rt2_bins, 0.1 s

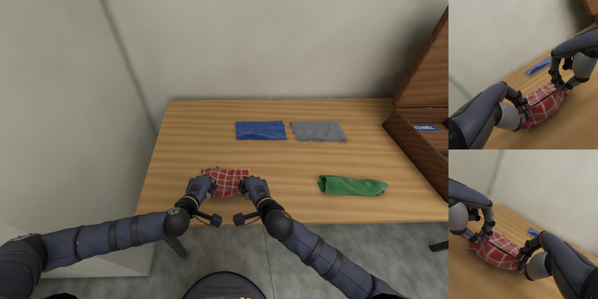R 450 -68 63, 37 27 -89, 91 7 41, 0, tips 15 40 123, 23 55 125, 6 55 124, -10 43 56, -22 42 51. L 449 45 64, 35 -26 -90, -91 15 -40, 0, tips 16 -39 123, 24 -55 125, 6 -54 124, -11 -43 56, -22 -42 51. Base. Head 0 50. Camera 127 0 681, 64 0 -77, 0 -100 0

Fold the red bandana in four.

0 122 127 125 128 126 128 255 128 128 128 128 128 128 128 128 128 128 128 128 128 128 128 122 128 124 128 125 128 255 128 128 128 128 128 128 128 128 128 128 128 128 128 128 128 128 128 128 128 128
